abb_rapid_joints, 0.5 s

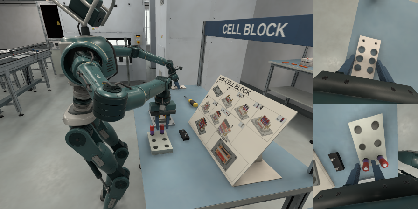R joints 65 71 -77 124 -103 85 -37, 355 -288 60, 0 0 -100, -100 0 0, 34. L joints 82 45 -105 58 -89 49 15, 638 392 15, 37 0 -93, 0 -100 0, 61. Torso joints 431. Base. Camera 208 -950 484, 16 89 -42, 98 -18 -1
T_ROB_R: MoveAbsJ [64.6,70.9,-77.4,124.4,-103.2,85.1,-36.8], vmax, fine, tool0;
T_ROB_R: g_MoveTo 33.8;
T_ROB_L: MoveAbsJ [82.4,44.9,-105.1,57.9,-89.5,48.6,15.5], vmax, fine, tool0;
T_ROB_L: g_MoveTo 61.2;
Set_torso [430.9];
Set_base [0.0,0.0,0.0];

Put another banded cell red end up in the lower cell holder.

T_ROB_R: MoveAbsJ [64.1,70.8,-77.6,124.2,-103.7,84.6,-36.8], vmax, fine, tool0;
T_ROB_R: g_MoveTo 0.0;
T_ROB_L: MoveAbsJ [82.4,44.9,-105.1,57.9,-89.4,48.6,15.4], vmax, fine, tool0;
T_ROB_L: g_MoveTo 51.8;
Set_base [-0.1,0.1,0.0];
